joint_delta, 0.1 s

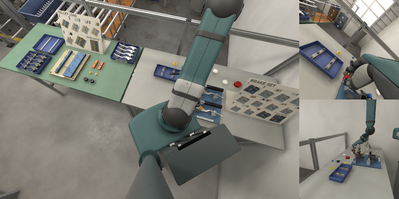R joints 47 40 140 -37 0, 344 -281 163, 0 0 -100, 68 -73 0, 7, tips 15 35 124, 24 56 125, 6 59 126. Torso joints 857. Base. Head -25 68. Camera -8 148 934, 34 -16 -93, -42 -91 0

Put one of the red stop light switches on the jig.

R508495501507500493t500507498i500497499m500495498 B500500500
